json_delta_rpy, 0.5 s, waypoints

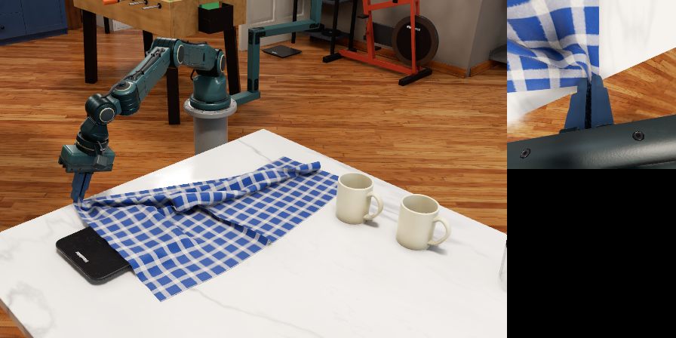R 267 -634 938, -16 -29 -94, -3 -95 30, 3. Camera 1326 -1128 1613, -62 63 -48, 70 71 2

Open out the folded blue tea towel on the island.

{"arm": {"position": {"x": 0.5, "y": -1.9, "z": -0.9}, "rotation": {"roll": -0.9, "pitch": -0.2, "yaw": 0.4}, "grip": 0.36}}
